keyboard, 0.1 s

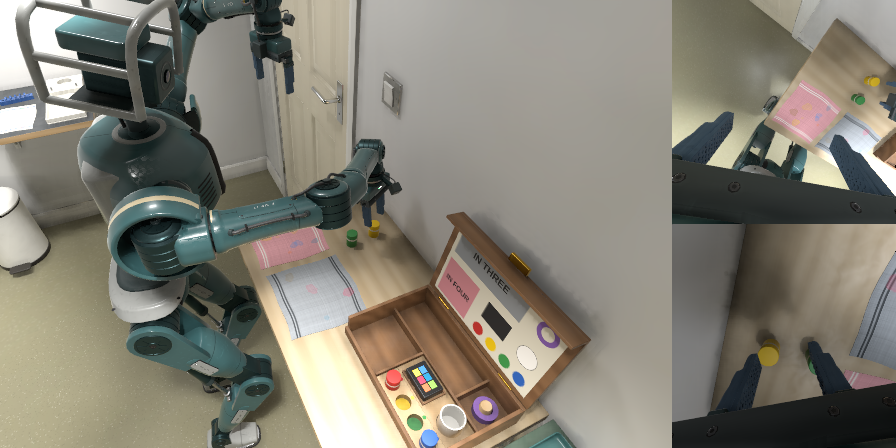R 111 838 895, 11 99 -9, -58 -1 -81, 54. L -161 532 1091, 1 100 0, 72 0 -70, 110. Base. Camera 944, 0 70 72, 100 0 0

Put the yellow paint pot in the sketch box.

R> f8 w8 q1
